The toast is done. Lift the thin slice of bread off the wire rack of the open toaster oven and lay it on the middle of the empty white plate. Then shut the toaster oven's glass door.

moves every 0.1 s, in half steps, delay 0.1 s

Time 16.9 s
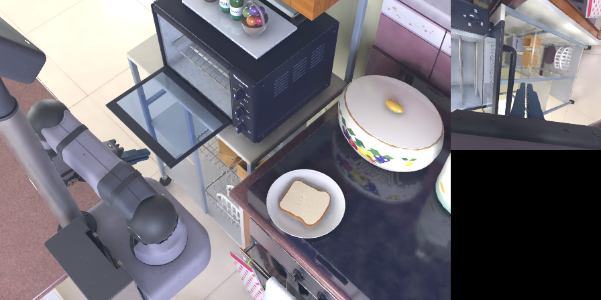C557 R425862482562557554457582462005e394746431

R505504503
hold
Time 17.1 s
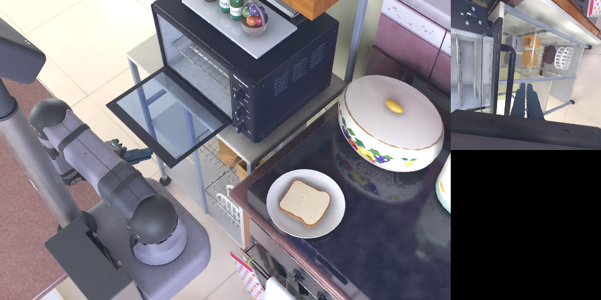C557 R426863483561558554457582462005e394747433

hold
R503486504
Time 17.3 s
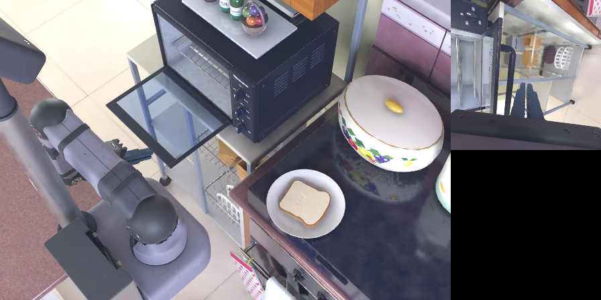C557 R426863483561558554457582462005e395747433

R507472507
R507458507498500502500
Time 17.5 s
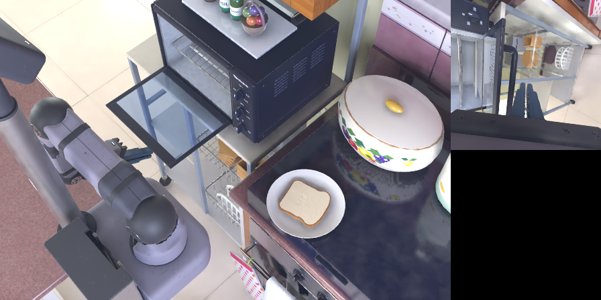C557 R426861483561558554457582462005e395746433

R503444504496500503500
R503426504495500505500
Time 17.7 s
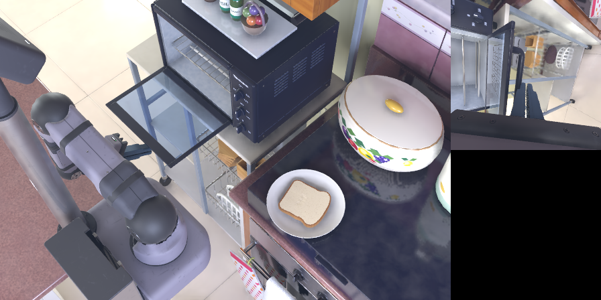C557 R426856484560559554456581460004e397741432

R508412509493500507500
R517406515493500507500
